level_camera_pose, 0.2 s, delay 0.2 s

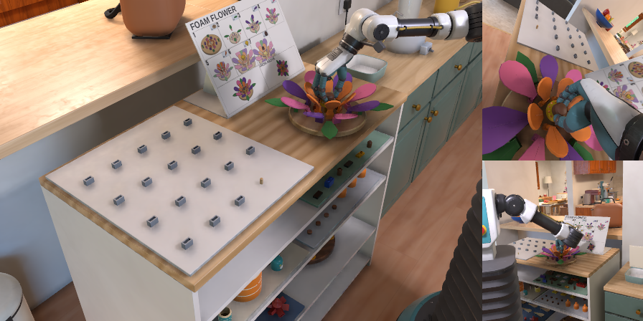R 245 697 1267, 0 100 0, -93 0 -36, 23, tips 15 27 124, 24 64 126, 6 65 125, -10 41 58, -21 39 53. Base. Camera 774, -1 59 81, 100 2 0
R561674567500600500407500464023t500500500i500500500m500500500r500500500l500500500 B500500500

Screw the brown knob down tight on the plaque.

R561674567500600500406500534008t502521494i499488496m500490496r499503498l500501499
